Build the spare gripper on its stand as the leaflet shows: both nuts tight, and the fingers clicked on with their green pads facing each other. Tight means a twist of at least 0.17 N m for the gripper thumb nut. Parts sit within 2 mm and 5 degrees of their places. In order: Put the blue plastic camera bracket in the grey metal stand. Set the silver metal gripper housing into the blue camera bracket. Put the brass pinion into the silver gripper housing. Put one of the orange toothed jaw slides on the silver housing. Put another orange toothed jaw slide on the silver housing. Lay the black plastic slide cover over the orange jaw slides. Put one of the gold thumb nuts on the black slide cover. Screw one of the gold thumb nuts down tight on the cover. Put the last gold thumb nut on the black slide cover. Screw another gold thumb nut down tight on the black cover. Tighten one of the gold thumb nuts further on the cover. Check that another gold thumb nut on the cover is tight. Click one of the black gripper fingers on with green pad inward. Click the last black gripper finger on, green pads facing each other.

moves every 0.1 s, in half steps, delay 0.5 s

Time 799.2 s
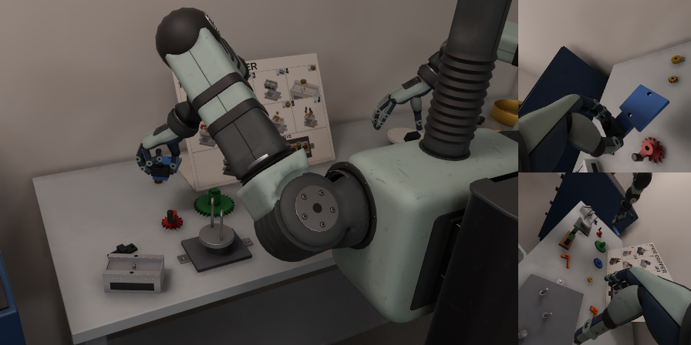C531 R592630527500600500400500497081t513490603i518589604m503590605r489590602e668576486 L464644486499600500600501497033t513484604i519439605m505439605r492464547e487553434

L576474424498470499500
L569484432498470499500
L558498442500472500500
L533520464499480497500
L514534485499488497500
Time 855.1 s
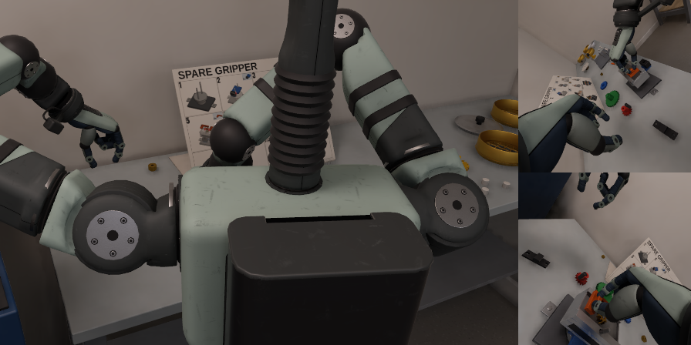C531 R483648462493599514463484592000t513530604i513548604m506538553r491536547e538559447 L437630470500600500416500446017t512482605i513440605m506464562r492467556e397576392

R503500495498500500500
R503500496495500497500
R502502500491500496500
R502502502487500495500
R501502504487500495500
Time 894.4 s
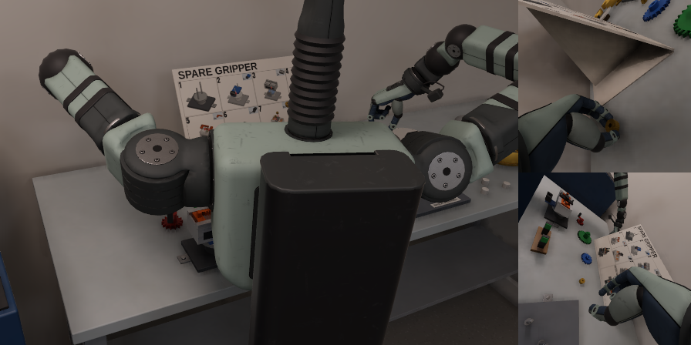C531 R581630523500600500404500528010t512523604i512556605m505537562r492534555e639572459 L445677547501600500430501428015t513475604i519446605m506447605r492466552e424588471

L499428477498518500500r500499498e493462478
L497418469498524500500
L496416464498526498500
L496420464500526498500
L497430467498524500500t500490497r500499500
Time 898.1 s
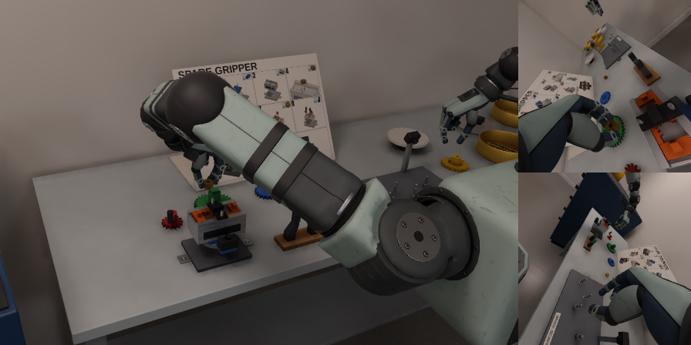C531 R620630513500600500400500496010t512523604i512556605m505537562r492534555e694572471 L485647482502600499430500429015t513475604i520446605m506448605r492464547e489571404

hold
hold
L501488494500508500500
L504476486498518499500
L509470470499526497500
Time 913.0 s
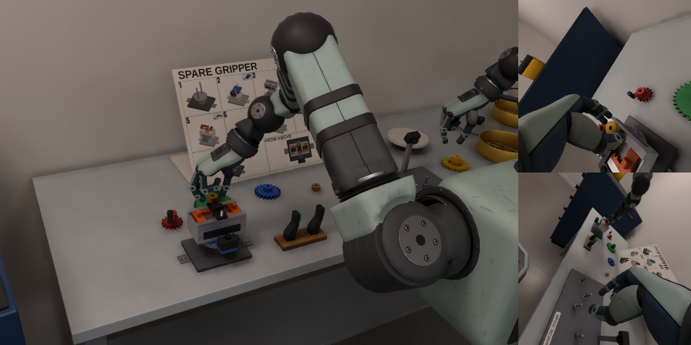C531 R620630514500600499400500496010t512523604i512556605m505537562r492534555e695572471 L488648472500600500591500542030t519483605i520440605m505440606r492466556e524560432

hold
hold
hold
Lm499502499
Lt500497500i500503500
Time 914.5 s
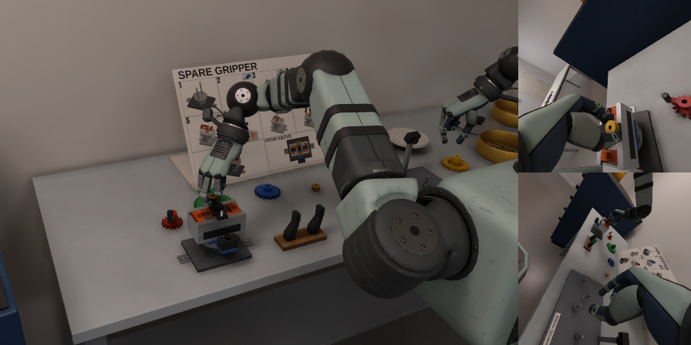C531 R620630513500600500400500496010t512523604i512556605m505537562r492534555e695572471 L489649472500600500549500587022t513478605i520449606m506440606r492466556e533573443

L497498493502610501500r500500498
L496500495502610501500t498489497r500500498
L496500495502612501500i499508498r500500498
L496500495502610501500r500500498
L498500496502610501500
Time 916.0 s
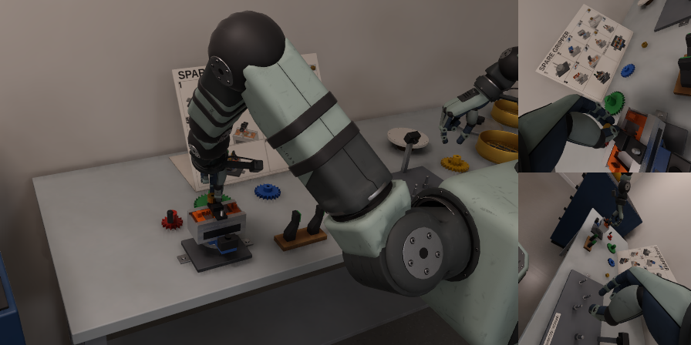C531 R620630513500600500400500496010t512523604i512556605m505537562r492534555e694572471 L490649472500600499485500401006t519468603i519454604m505446603r492465547e500553399

L490500501502612504500i499503499
L491498504501612503500m500502499
L492500502501612503500t491497499
L495500501501610503500
L495500501501610503500e533554565
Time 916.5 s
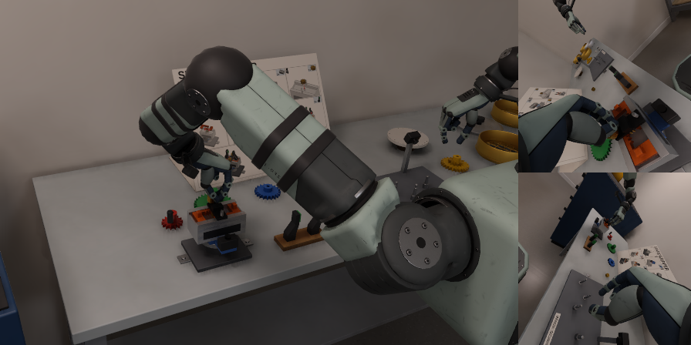C531 R620630513500600500400500496010t512523604i512556605m505537562r492534555e694572471 L490649472500600500409500459000t523462601i520453604m505447604r492464546e494567409

L498502503501610503500e545528560
L502502504501612503500e560504560
L503500502499612502500e562494552
L503500502499602502500e562490544
L504500500500562500500
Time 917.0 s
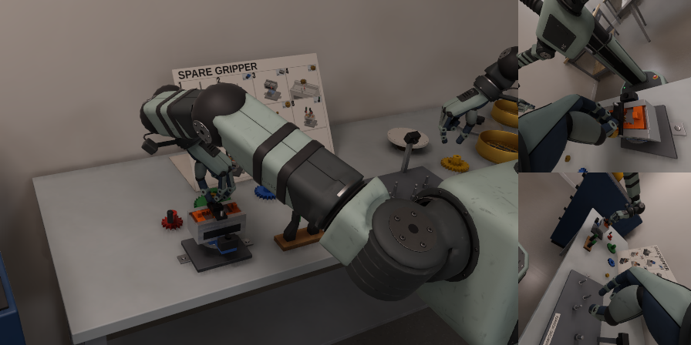C531 R619630513500600500400500496010t512523604i512556605m505537562r492534555e694572471 L489649471500600500416500554000t522462601i520452604m505446604r492464546e497583425

L507500500500524500500
hold
hold
L507500500500498500500t495498500m500502500r500500501
L507498500500492500500t494504502i499500500m500500501r500501503
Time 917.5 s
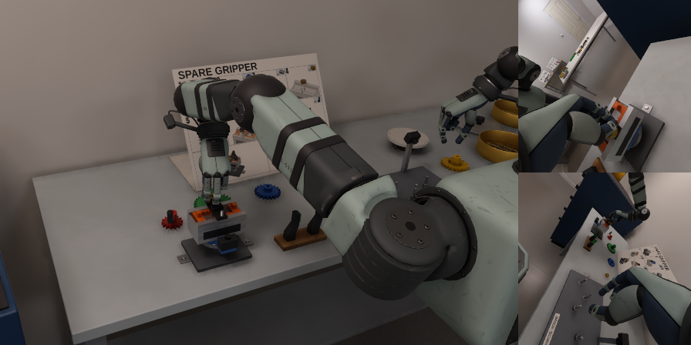C531 R619630513500600500400500496010t512523604i512556605m505537562r492534555e695572471 L488649472500600500487500599000t522462601i520453604m505447604r492464546e510581436

L507498500500490500500t492513503i500492501m500496501r500502506
L507498500500482500500t491518503i501488501m500494501r500501506
L507498500500448500500t491520503i501489500m500493501r500501505
L505500499500412500500t490516501i500494500m500494501r500500504
L504500498501392498500t494507500m500495501
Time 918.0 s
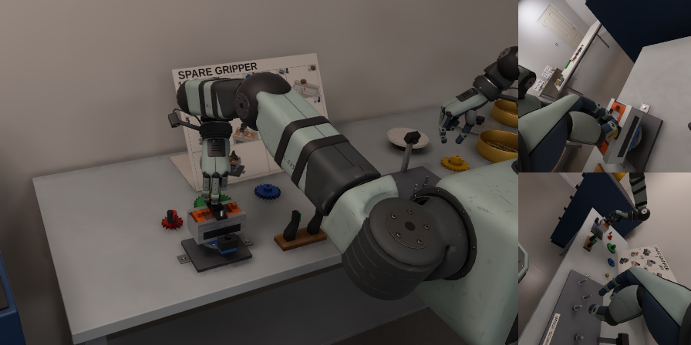C531 R619630513500600500400500496010t512523604i512556605m505537562r492534555e695572471 L488649472500600500486500599000t522462601i520453605m505447604r492464547e510581436

L508500498501388498500t498500500i499495501r500500501
L513500501499388497500i498494501m500496501
L516500508499388497500t501497500i498491501
L518502513501388498500i498488502m500498501
L503502502498388499500i498495501m500502500
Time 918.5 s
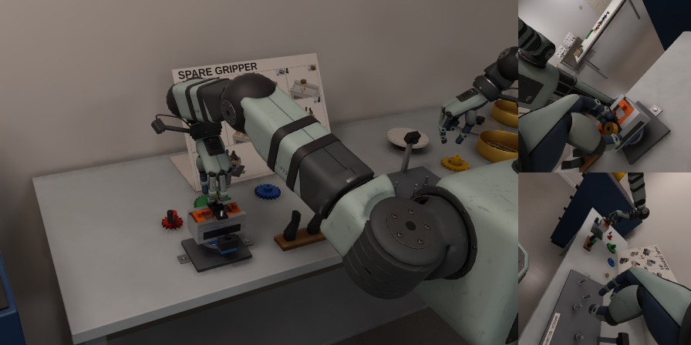C531 R619630513500600500400500496010t512523604i512556605m505537562r492534555e695572471 L487649472500600501435499576029t512484604i522445604m505441605r492466555e502580429

L498500496498390499500i499500501m500503500
L496498495501390498500i500503500e482460414
L498498496501390498500
L501498498500390500500
L502498501500390500500
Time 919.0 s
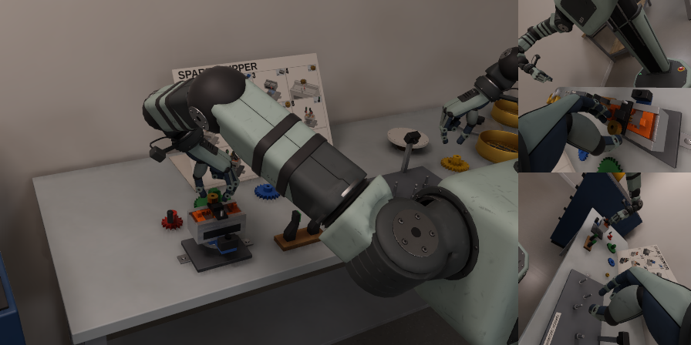C531 R620630514500600499400500496010t512523604i512556605m505537562r492534555e695572471 L490649473500600500401500485031t512481604i519437605m505438606r492466555e493571412

L502500501500390500500
L500500500500392500500
L498498499500392500500e532468521
L501500498500392500500
L505500499500394500500t506500501
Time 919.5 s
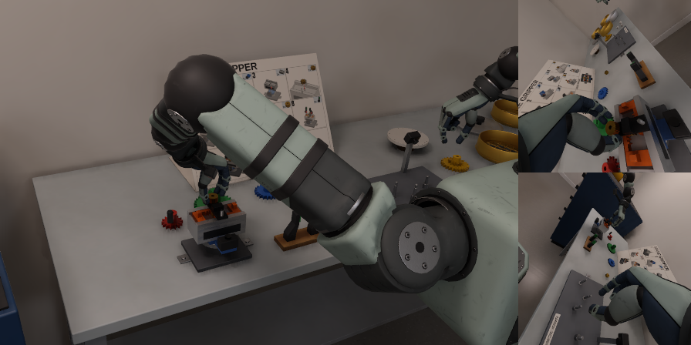C531 R619630513500600500400500496010t512523604i512556605m505537562r492534555e695572471 L489649472500600500462500408029t512481604i519440605m505440605r492466555e491561392

L509500501500394500500t509501501
L510498503501390498500t512503502
L513498506501388498500t514505502
L515500507501388498500t516507503
L515504509499388497500t517510503e554544596
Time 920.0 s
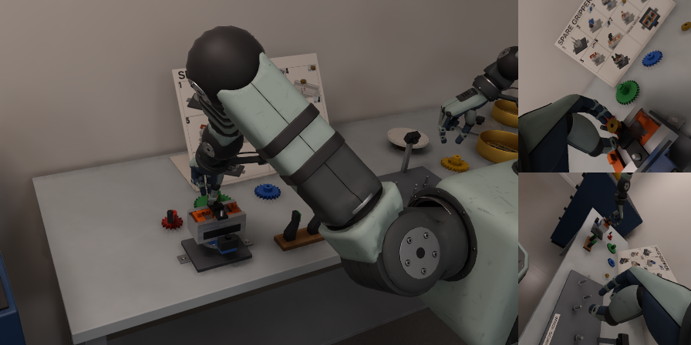C531 R619630513500600500400500496010t512523604i512556605m505537562r492534555e694572471 L487649472500600500556500417026t504479603i519440605m505440605r492466555e501552399

L505502503498386499500
L502504497499388497500t498500500e549560581
L500504493499388497500t495498499e561566577
L499502495500390500500t495498499e565576574
L501500498500396500500e556590566
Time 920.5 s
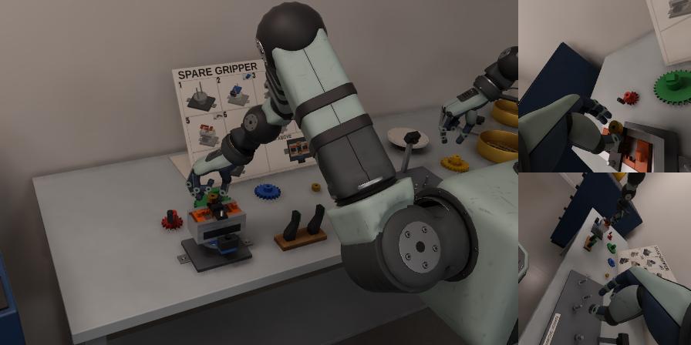C531 R620630513500600500400500496010t512523604i512556605m505537562r492534555e695572471 L488648472500600500600500503029t517482605i519440605m505440605r492466555e519554424

L504500500500430500500t498499500
L504500500501472498500
hold
hold
L500500496500504500500t500499500i500501500m500502499
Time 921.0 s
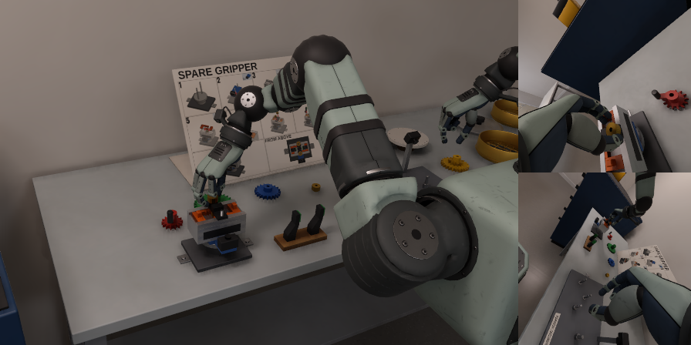C531 R620630513500600500400500496010t512523604i512556605m505537562r492534555e695572471 L488649472499600500551500586029t514481604i519440605m505440605r492466555e533572442

L502502497500508500500t500496500i500505500
L502502497500510500500t500495500
L500500496500512500500t500495500i500505500m499501500
L498500496500514500500t500501500i500505500m499500500
L499500495500522500500t500501500i500505500
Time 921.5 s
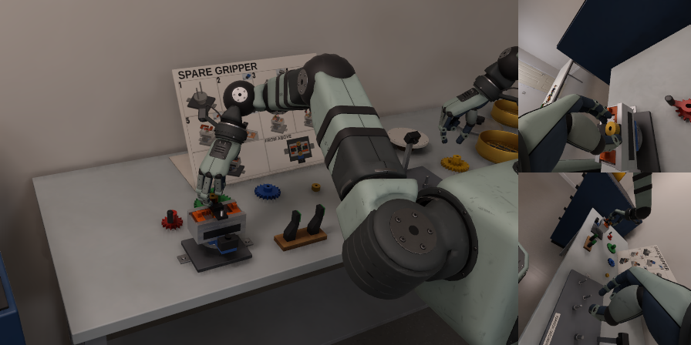C531 R620630513500600500400500496010t512523604i512556605m505537562r492534555e695572471 L488649472500600500541500591028t512481605i519440605m506439606r492466555e534575444

L499500495500554500500i500505500
L498500496500590500500t500499500i500502500
L501498498502608501500t500494499i500502499m500502500
L501498498502610501500t500488497i500503498m500504499r500500498
L501498498503610499500t501485496i499506498m500506498
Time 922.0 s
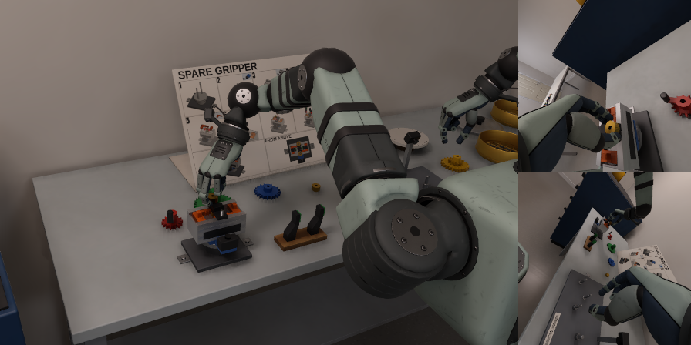C531 R620630513500600499400500496010t512523604i512556605m505537562r492534555e695572471 L489649472500600500553500585023t513479605i520448606m505439605r492466555e533571442

L498500499500608500500t500488497i499507498r500500497
L498500499502610501500i498509497m500503499
L498500499502610501500i499510497m500502500r500500498
L498500499502610501500t501489497m500502500r500500498
L498500499500608500500r500500498
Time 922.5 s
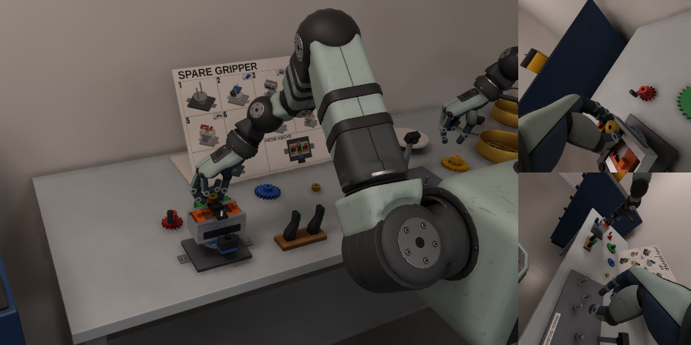C531 R620630513500600500400500496010t512523604i512556605m505537562r492534555e695572471 L489649472500600500599500510018t513475604i520447605m505443604r492466554e529553427

L497500498500610500500
L495500497502610501500i498506498m500503499r500500498
L492500498502610501500t498491497i499503499m500504498r500500498
L489500498502610501500t496493498
L488500497502610501500t494494498r500499499
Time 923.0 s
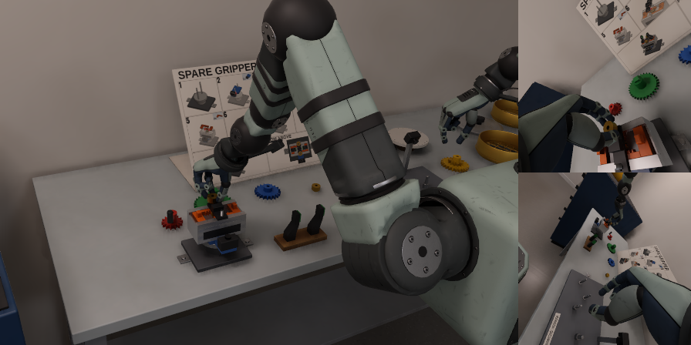C531 R620630513500600500400500496010t512523604i512556605m505537562r492534555e695572471 L489649473500600500562500422013t514473604i521451605m505445604r492466551e513546408

L488500497502610501500t495492498i500502500m500501501
L487500499501610503500i500503500r500499499
L486500501501610503500m500501501
L486500501501610503500t492497499i499505499m500502500r499499499
L487500499501610503500t491497499m500503499
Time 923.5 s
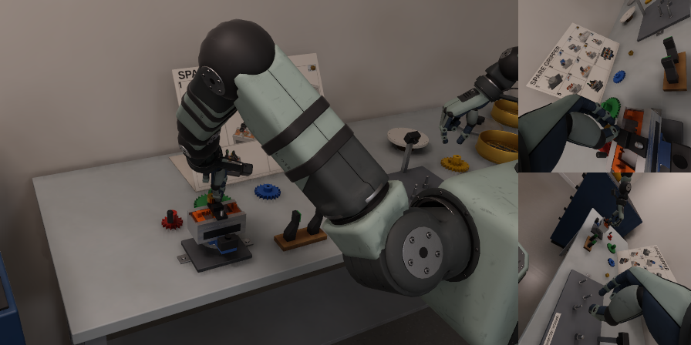C531 R620630513500600500400500496010t512523604i512556605m505537562r492534555e694572471 L490649472500600500468500405004t520468603i519455604m505448602r492466548e498555399

L487500502501584503500t491498500i498507498
L489500503499540502500
Lt489499501i499509497
Lm500502500
Lm500503500
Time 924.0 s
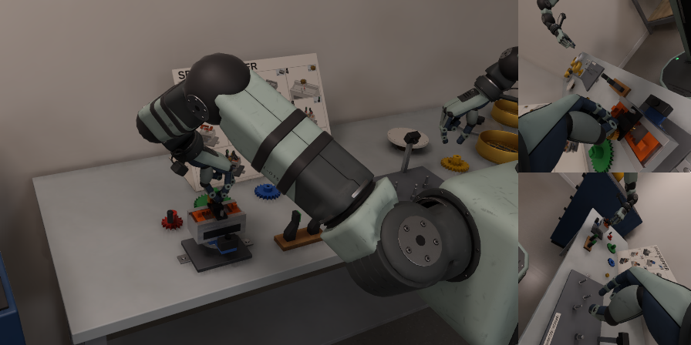C531 R620630513500600500400500496010t512523604i512556605m505537562r492534555e694572471 L490649472501600501406501467000t523461601i520454605m505449604r491464547e494567409

L498500499500500500500
hold
Lt488498500i499510497m500503499
hold
hold
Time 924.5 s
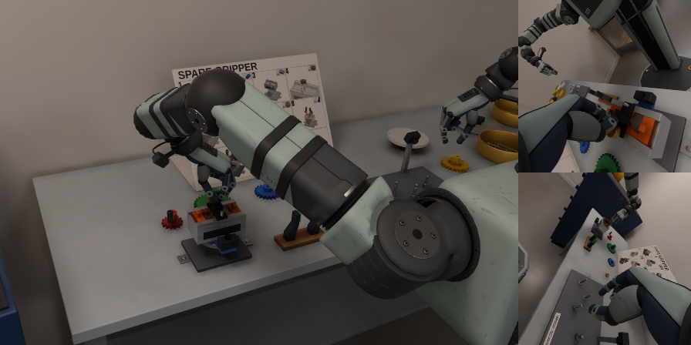C531 R620630513500600500400500496010t512523604i512556605m505537562r492534555e694572471 L490649472501600501400501495000t526459600i520452606m505450604r491464547e493574415

L492500498t492497499
L491496499496498502500t491500501i499505498m500500499r500500501
L488494500493492503500t491511503i500496500m500494501r501501504
L486490501493484503500t490520504i501489500m500490502r501503506
L488490500496478502500t489523503i501488499m500490501r501502506
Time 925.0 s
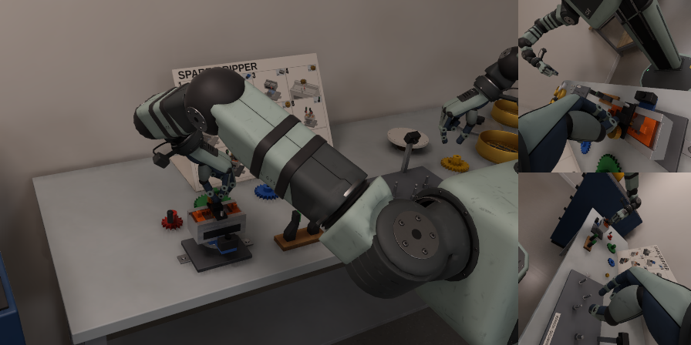C531 R620630513500600500400500496010t512523604i512556605m505537562r492534555e694572471 L490649472501600502400502495000t526460601i520454606m505452604r491464547e493573415

L493496500499468502500t489523503i500489499r500501505
L498502499497438501500t490511500i499494499m500497500
L501498498499408502500t495502500i499498500
L502498497500392500500t498498500
L502498497500388500500t501497500i500501500
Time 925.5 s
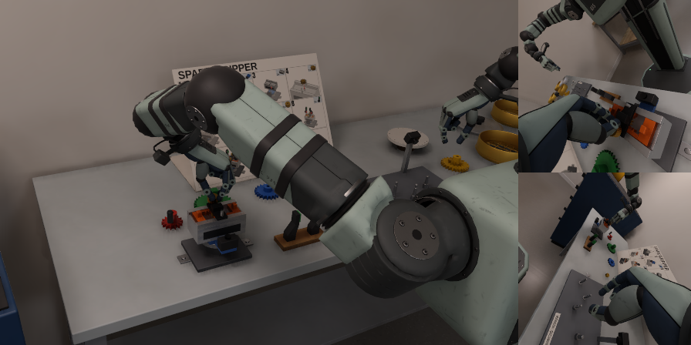C531 R620630513500600500400500496010t512523604i512556605m505537562r492534555e694572471 L489647472500600500401500485017t520474604i521445606m505443605r492467553e493572414

L499500497500390500500
L497502501499390502500
L499502502499390502500e536462494
L500500500499390502500
L499500497501388503500
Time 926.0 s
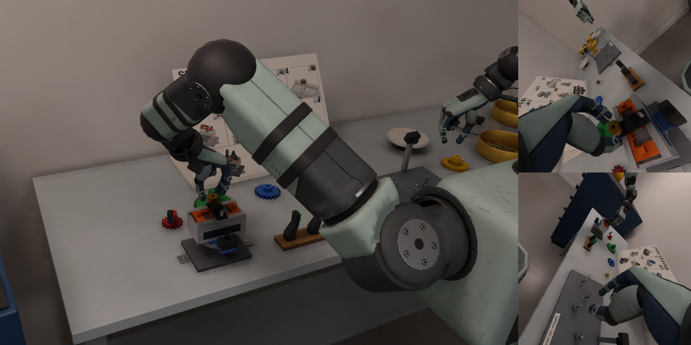C531 R620630513500600500400500496010t512523604i512556605m505537562r492534555e695572471 L488648473500600499434499425030t512482604i520440605m505440605r492466555e496561405

L498500499501388503500
L498502499502388501500
L498502499500388500500
L498502499500388500500
L501502498499388502500
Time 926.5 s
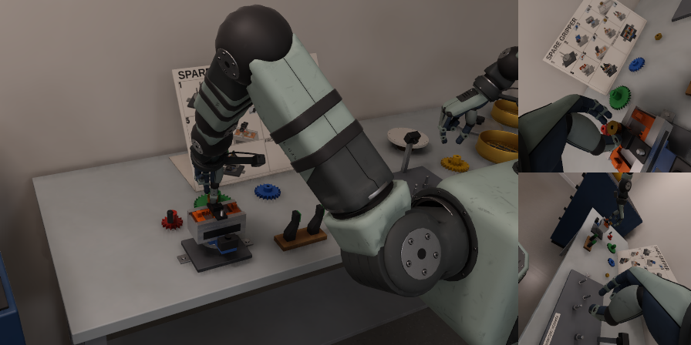C531 R619630513500600500400500496010t512523604i512556605m505537562r492534555e694572471 L487648472500600498539498408028t513481604i520440605m505440605r492466555e509547402

L501502498499388502500
L501502498500386500500
L501502498500388500500
L502500497500388500500
L502500497500392500500t501498500
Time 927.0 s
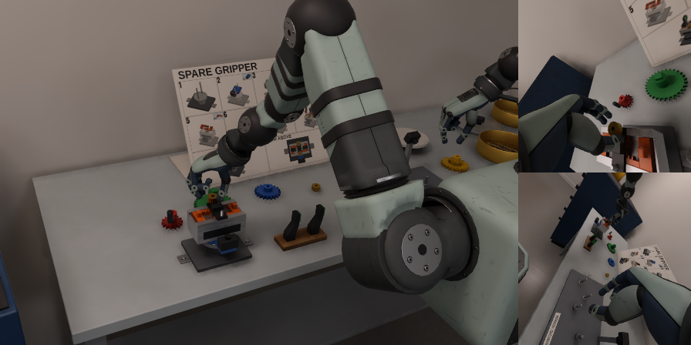C531 R620630513500600500400500496010t512523604i512556605m505537562r492534555e694572471 L487648472500600499599500484029t512482604i520440605m505440605r492466555e528549423

L502502497500398500500
L503502499501432498500
L503500499501474498500
hold
L501500494
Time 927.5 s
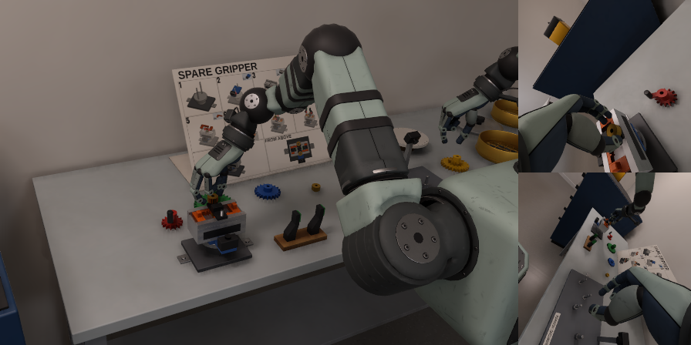C531 R620630513500600500400500496010t512523604i512556605m505537562r492534555e695572471 L487648472499600499565502576029t512482605i520440605m505440605r492466555e533567440

Lt500501500
hold
Lt500497500i500503500
L500500496503504499500t500495500i500505500
L501500494504508498500i500505500
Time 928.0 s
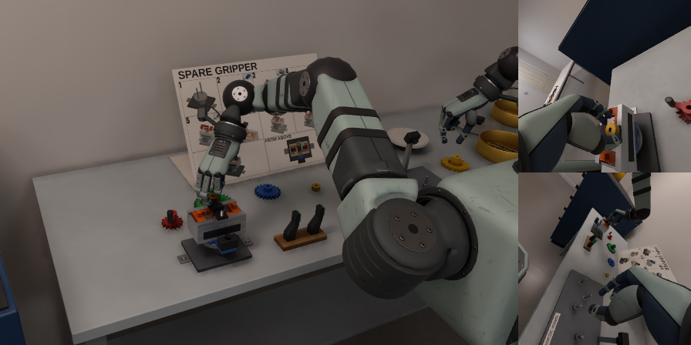C531 R620630513500600500400500496010t512523604i512556605m505537562r492534555e695572471 L488648472499600499540501592028t513480605i520440605m505440605r492466555e535577445

L501500494501510498500t500495500i500505500
L502500497500512500500t499500500i500505500
L503500495500514500500i500505500
L501500494500530500500i500505500
L499500495500566500500t500495499i499501500m500501500e489438463
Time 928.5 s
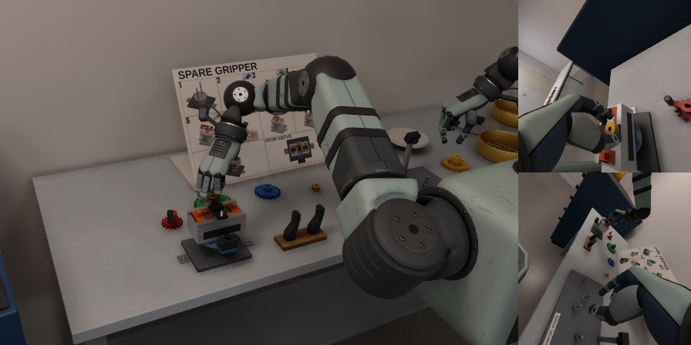C531 R620630513500600500400500496010t512523604i512556605m505537562r492534555e695572471 L488649472500600500543500590023t513478605i520444605m505440605r492466555e534575444

L499500497502598501500t501490498i499502499m500503499r500500499
L501500498503608499500t501485496i499503498m500505498r500500497
L500500496503610499500i499505498
L498500496502610501500i499507498m500503499
L496498495502610501500t499490497r500500498
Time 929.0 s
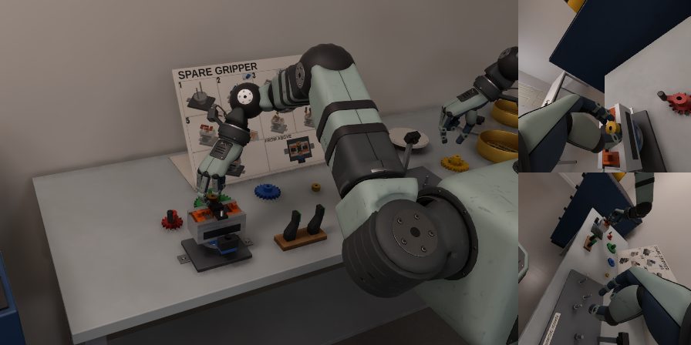C531 R620630513500600499400500496010t512523604i512556605m505537562r492534555e695572471 L488649472500600499560501580022t513479605i520449606m505440605r492466555e533571442

L495498497502610501500i499509497r500500498
L495500497502610501500r500500498
L495500497502610501500i499507498r500500498
L495498497502610501500
L494498499502612501500m500502500r500499498
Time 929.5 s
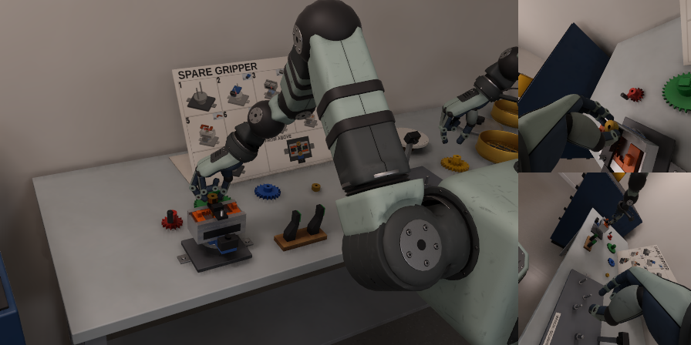C531 R620630513500600499400500496010t512523604i512556605m505537562r492534555e695572471 L489649473501600500599499484016t514474604i520448606m505445603r492466552e527549423

L492498498502610501500
L492498498502610501500t497492498i499503499r500499498
L489500498503610502500t495493498
L489500498503610502500t496493498m500500499r500499499
L487500499503610502500t495493498i500502499m500501500
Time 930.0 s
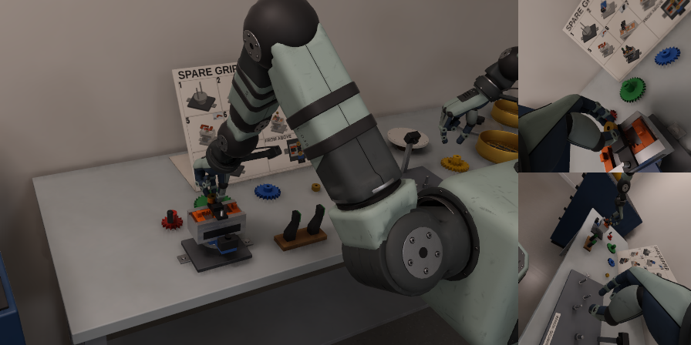C531 R620630513500600500400500496010t512523604i512556605m505537562r492534555e695572471 L489649473501600500540499408013t515473604i520451605m505445604r492466549e508548402

L486500501501610503500r500499499
L487500499501612503500
L488500500501610503500t491497500i500502500m500501500
L488500500502612501500i499503500m500501500
L490500501503612502500
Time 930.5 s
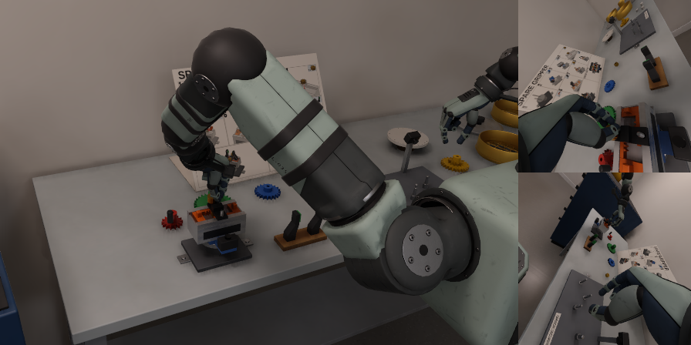C531 R620630513500600500400500496010t512523604i512556605m505537562r492534555e694572471 L490649472501600500454500411005t521468603i519454604m505446603r492465547e497556399

L493500503502610504500t490499500i499505499m500502500
L495500504501610503500
L498502503501612503500i500506498e534550563
L501502503501612503500e552518562
L502502504501612503500m500503499e564494557
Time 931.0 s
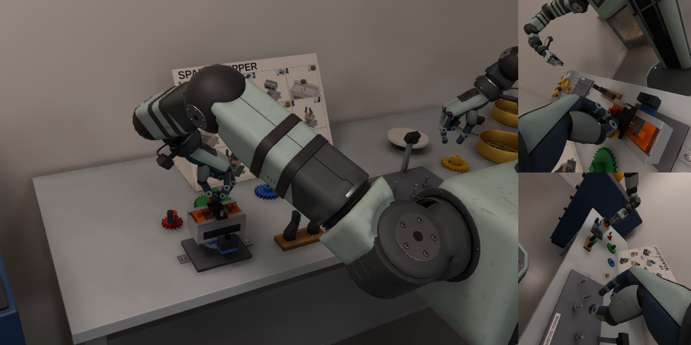C531 R619630513500600500400500496010t512523604i512556605m505537562r492534555e694572471 L489649472501600500400501502000t524461601i519452605m505447604r492464546e493575416

L503502502499612502500e568488553
L504502500499594502500t491499500i498506498
L506502501500554500500m500503499
L506502501500518500500
hold
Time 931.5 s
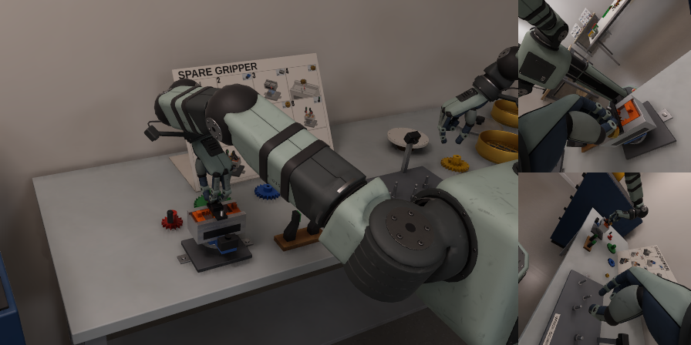C531 R619630513500600500400500496010t512523604i512556605m505537562r492534555e694572471 L488649472500600501447500585000t523461601i520453605m505447604r492464546e503583431

hold
L507500500500498500500t492500500i499505498r500500501
L506500501500494500500t491506502i500499499m500499500r500501503
L506500501500490500500t492515503i500491500m500494501r500502507
L506498501500482500500t492519503i501489500m500493501r500501506
